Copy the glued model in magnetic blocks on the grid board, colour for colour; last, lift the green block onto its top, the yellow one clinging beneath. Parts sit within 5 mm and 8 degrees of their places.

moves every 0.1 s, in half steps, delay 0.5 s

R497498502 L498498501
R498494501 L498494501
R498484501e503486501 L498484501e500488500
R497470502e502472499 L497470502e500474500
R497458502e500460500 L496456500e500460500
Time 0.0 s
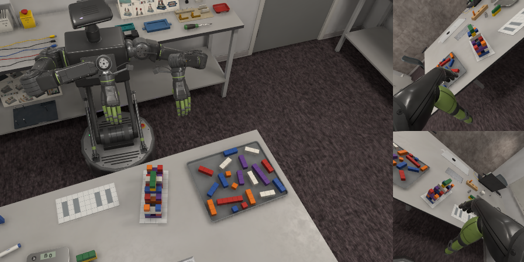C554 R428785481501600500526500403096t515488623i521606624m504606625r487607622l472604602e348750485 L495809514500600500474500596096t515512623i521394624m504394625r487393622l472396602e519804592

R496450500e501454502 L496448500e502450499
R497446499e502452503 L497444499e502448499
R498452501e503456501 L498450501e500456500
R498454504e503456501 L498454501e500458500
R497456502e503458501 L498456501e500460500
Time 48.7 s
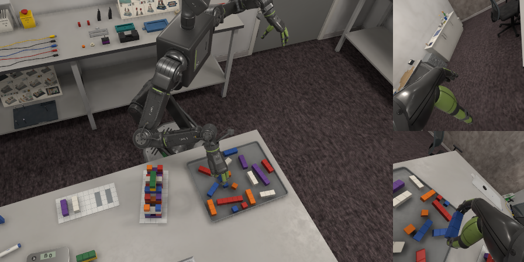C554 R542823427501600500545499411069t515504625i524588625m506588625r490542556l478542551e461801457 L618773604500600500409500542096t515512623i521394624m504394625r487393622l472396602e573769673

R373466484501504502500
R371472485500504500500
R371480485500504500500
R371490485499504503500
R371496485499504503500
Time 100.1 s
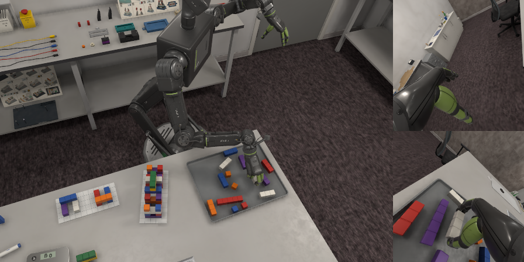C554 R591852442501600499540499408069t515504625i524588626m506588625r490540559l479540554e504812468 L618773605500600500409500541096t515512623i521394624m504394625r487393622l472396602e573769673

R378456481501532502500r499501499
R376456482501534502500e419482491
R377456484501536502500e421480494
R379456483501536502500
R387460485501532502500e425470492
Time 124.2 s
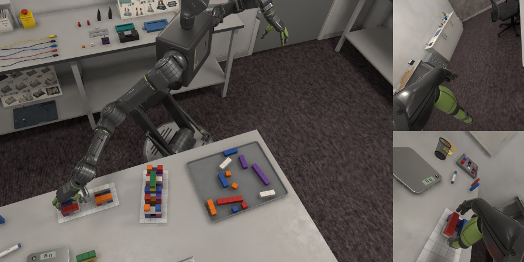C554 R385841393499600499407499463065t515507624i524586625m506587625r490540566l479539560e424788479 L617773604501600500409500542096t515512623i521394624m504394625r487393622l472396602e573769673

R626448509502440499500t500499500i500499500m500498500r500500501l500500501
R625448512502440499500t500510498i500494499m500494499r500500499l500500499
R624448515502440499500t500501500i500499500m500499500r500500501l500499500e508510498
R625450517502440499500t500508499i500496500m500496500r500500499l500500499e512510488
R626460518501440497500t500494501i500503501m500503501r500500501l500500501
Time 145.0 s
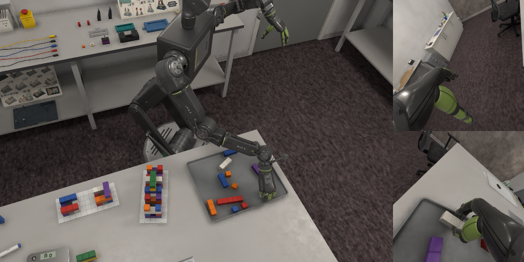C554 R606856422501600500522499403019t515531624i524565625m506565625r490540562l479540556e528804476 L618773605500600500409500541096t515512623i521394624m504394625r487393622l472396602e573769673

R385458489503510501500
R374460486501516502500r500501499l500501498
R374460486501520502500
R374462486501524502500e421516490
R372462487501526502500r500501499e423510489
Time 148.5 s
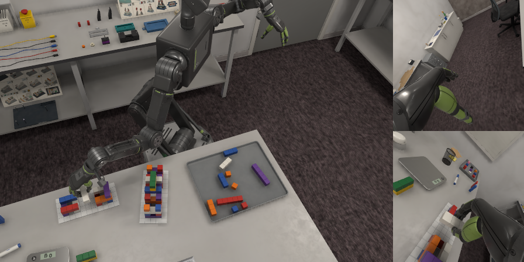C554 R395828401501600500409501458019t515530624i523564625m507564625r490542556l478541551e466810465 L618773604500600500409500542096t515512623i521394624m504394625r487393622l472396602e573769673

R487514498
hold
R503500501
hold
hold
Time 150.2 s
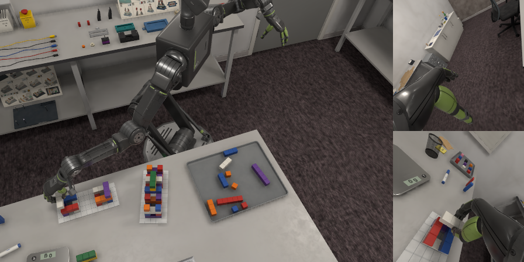C554 R370839399501600499407500464019t515530624i523564625m507564625r490542556l478541551e447798462 L617773604501600500409500542096t515512623i521394624m504394625r487393622l472396602e573768673

hold
hold
hold
Rt501515496i499492498m500493497
Rt499500500i500499500m501500500
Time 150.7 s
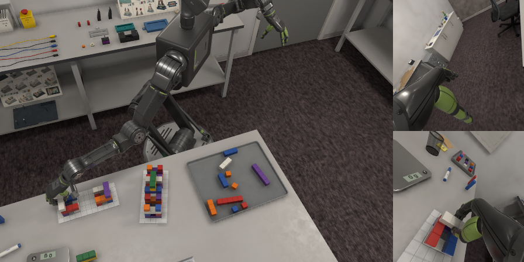C554 R370846399499600498407499464019t515530624i523564625m507564625r490542556l478541551e447799463 L617773604501600500409500542096t515512623i521394624m504394625r487393622l472396602e573768673

Rt500498500i500502500m500502500
Rt500497500i500504500m500504500
Rt500494500i500506500m500506500r500499502l500499501
Rr500500504l501497503
Rt500497500i500502500m500502500r500499504l501498505
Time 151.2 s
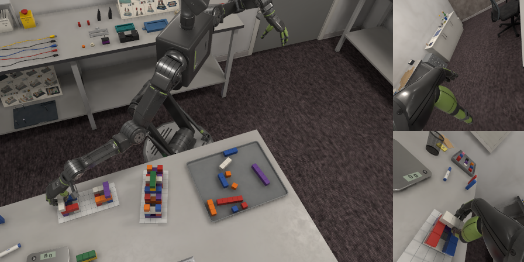C554 R370847399499600498407499464019t515530624i523565625m505564625r490543556l478541551e447799463 L617773604501600500409500541096t515512623i521394624m504394625r487393622l472396602e573768673

Rr501497504l501499503
R503490501r500498504l500500502
R503478501r500498503l500501503
R503466501r500500502l500500504
R503458501r500500502l501500502
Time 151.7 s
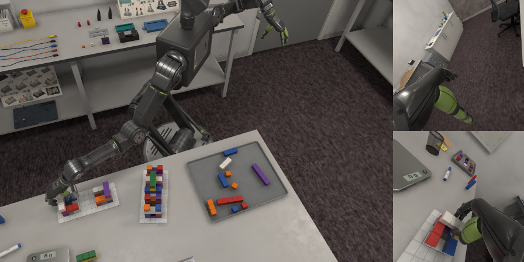C554 R370847399499600498407499464031t515524624i523570626m506570625r490542557l478541552e447799463 L617773604501600500409500542096t515512623i521394624m504394625r487393622l472396602e573768673

R503464501m501500500l501500501
R503482501r500501501l500500501
Rr500501501l500500501
hold
hold
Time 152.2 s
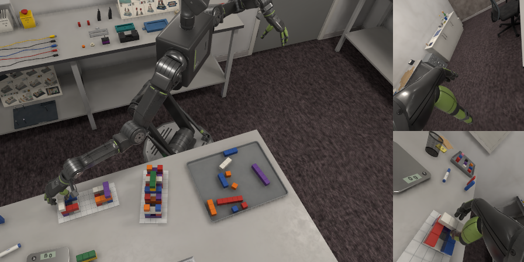C554 R370843399499600498407499464034t515523624i523571626m506571625r490539564l478539558e448799463 L617773604501600500409500541096t515512623i521394624m504394625r487393622l472396602e573768673

R519486500t500488500i501511500m500512500
R540474501500498500500t500476500i501523500m500524500
R574468502500492500500t500477500i500523500m500523500
R600466502500486500500
R619464502500480500500
R624462503502472499500
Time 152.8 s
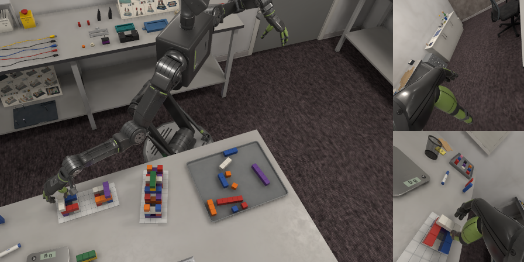C554 R370839399499600498407499464034t515523624i523571626m507571625r490540566l479539560e448799462 L617773604501600500409500541096t515512623i521394624m504394625r487393622l472396602e573768673

R626462502502466499500
R624464503501464497500
R626464502501464497500
R624464503502464499500
R624464503502464499500
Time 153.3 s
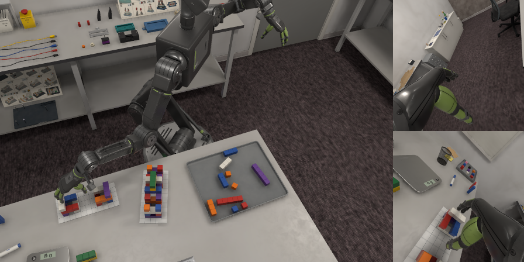C554 R387832399499600498409498458084t515498625i524596626m507596625r490540566l479539560e462808465 L617773604501600500409500541096t515512623i521394624m504394625r487393622l472396602e573768673

R624464503501464497500
R626464502501464497500e530506507
R623468502502464499500
R624478503503464498500
R627486504503464498500
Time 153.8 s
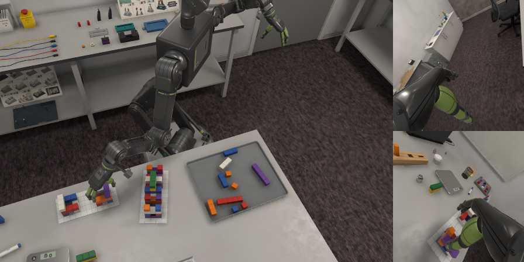C554 R423821400499600498428497430085t515497625i523597626m507597625r490540566l479539560e476816470 L618773604501600500409500541096t515512623i521394624m504394625r487393622l472396602e573768673

R629494503502464499500
R628502501502464499500
R621522503501464497500
R615544504501464497500
R610560503502464499500
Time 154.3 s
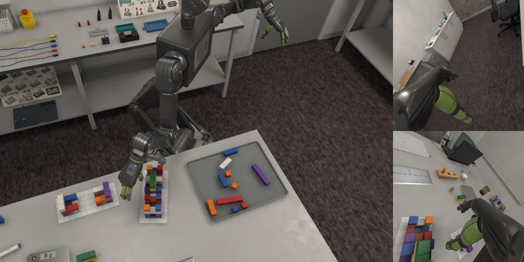C554 R457812401499600498455498411085t515497625i523597626m507597625r490540566l479539560e486818473 L618773604500600500409500541096t515512623i521394624m504394625r487393622l472396602e573768673

R605568503500464500500
R605570503499464498500
R604570501499466498500e477512528
R604570501500468500500e440510506
R601572504502472499500e429504487
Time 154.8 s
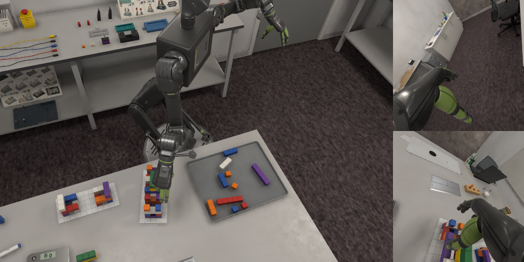C554 R490816402500600499486499401085t515497625i523597626m507597625r490540566l479539560e496820480 L618773604500600500409500541096t515512623i521394624m504394625r487393622l472396602e573768673

R594570503501480497500e458500486
R583566501499488498500e485498488
R559552501499494498500e491496489
R533538501e494498494
R511522498
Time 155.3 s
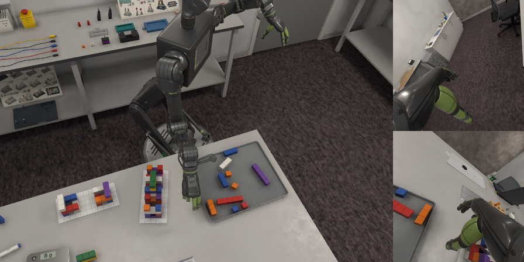C554 R520835402499600499519499402085t515497625i523597626m507597625r490540566l479539560e494823489 L618773605500600500409500542096t515512623i521394624m504394625r487393622l472396602e573768673

hold
hold
hold
hold
hold
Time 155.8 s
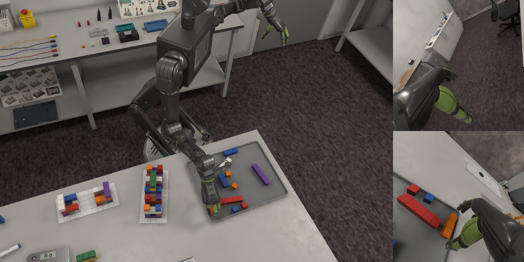C554 R539850403500600500529500404085t515497625i523597626m507597625r490540566l479539560e488823485 L618773604500600500409500541096t515512623i521394624m504394625r487393622l472396602e573768673

R497498499
R494498499
hold
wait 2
R500518500
R500536500
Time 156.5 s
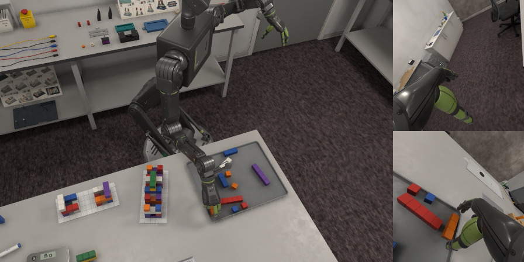C554 R539852402500600499529499404085t515497625i523597626m507597625r490540566l479539560e488823486 L618773604500600500409500541096t515512623i521394624m504394625r487393622l472396602e573768673

R500540500
R499530498
R498516501
R498504501
hold
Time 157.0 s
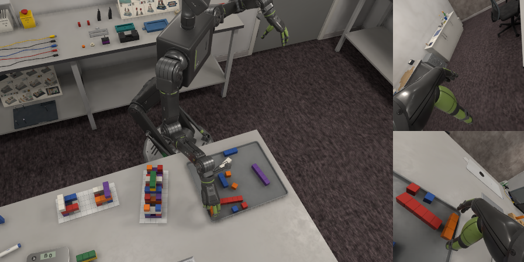C554 R539853402500600499529499404085t515497625i523597626m507597625r490540566l479539560e488823486 L618773605500600500409500541096t515512623i521394624m504394625r487393622l472396602e573768673

hold
Rt500504500i500496500m500495500
hold
Rt500504500i500497500m500495500
Rt500504500i500497500m500495500
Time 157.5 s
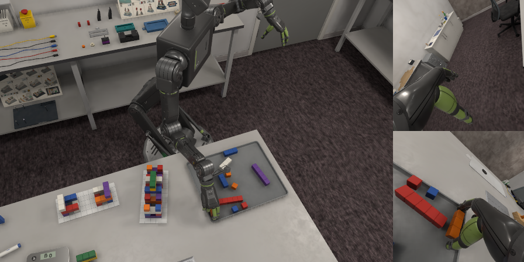C554 R539860402500600499529499404085t515497625i523597626m507597625r490540566l479539560e487823487 L618773605500600500409500541096t515512623i521394624m504394625r487393622l472396602e573768673

Rt500504500i500497500m500495500
Rt500501500i500497500m500499500
Rt500499500i500497500m500501500
Ri500496500
Rt500512500m499494499r500500499l500500499
Rt501526499i500492500m499488499r500500497l500500497
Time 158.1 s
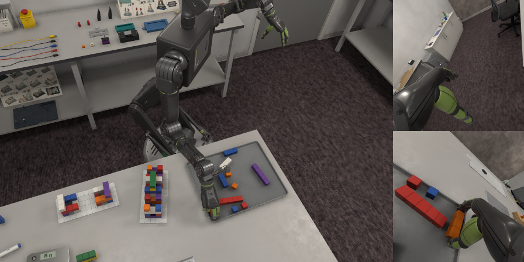C554 R539860402500600499529499404075t515502625i523592626m507591625r490540566l479539560e487823487 L618773604500600500409500542096t515512623i521394624m504394625r487393622l472396602e573768673

Rt502535496i499486500m500484498l501500497
Ri499485500m500484498r500500497
R498492501i499483499m500482497r500500497l501501498
R498480501l501500498
R499466498r500500497l500500498
R499456498t502533495l500500498
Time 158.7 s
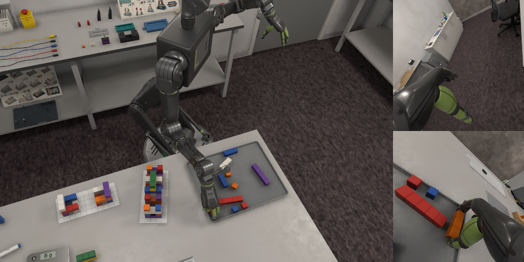C554 R539860402500600499529499404071t515504625i524589625m506589625r490540565l478539558e487823487 L618773604500600500409500541096t515512623i521394624m504394625r487393622l472396602e573768673

R490448499r500501497l500500498
R474438500
R446430500r500501498l500501498
R417426499
R400426498500498500500
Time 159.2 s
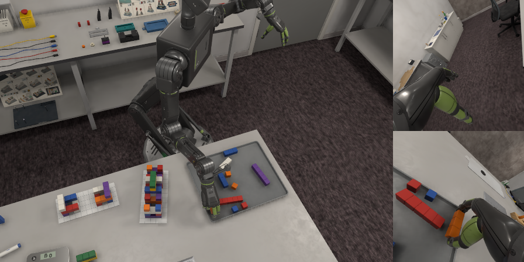C554 R539855402500600499529499404069t515505625i524589625m507589625r490540560l479540554e488823487 L618773604500600500409500541096t515512623i521394624m504394625r487393622l472396602e573768673

R394424500t502533496r499501499l500501499
R394424500503498501500
R395424497503498501500
R395424497
R393426498500498500500
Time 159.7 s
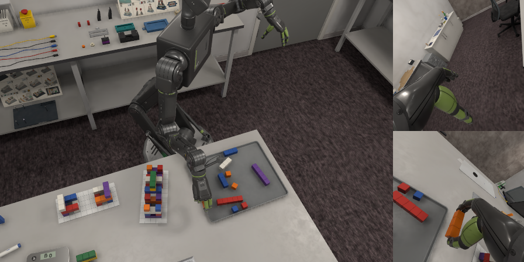C554 R526837402501600499529499404069t515505624i524589625m507589625r490541557l479541552e482822484 L618773604500600500409500542096t515512623i521394624m504394625r487393622l472396602e573768673

R388440498
R382462500501498502500
R377482498
R374494498
R372506499500498500500
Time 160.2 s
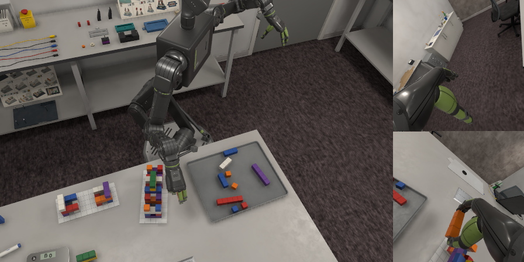C554 R500819402501600499531499405069t515505624i524589625m507589625r490542556l478542551e467818478 L618773604500600500409500541096t515512623i521394624m504394625r487393622l472396602e573768673

R375520499
R377534498
R380538499501500502500
R380538499501498502500
R380538499
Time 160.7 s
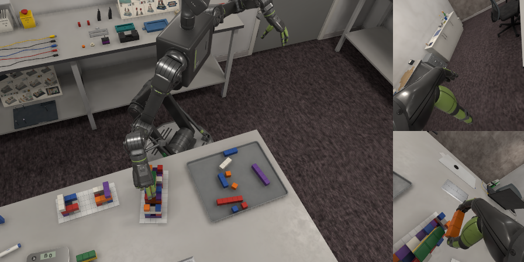C554 R465810402501600499533499405069t515505624i524589625m507589625r490542556l478542551e454814478 L618773604500600500409500542096t515512623i521394624m504394625r487393622l472396602e573769673

R380540499e467476499
R380540499
R382540500498498501500
R380538499
R385536500
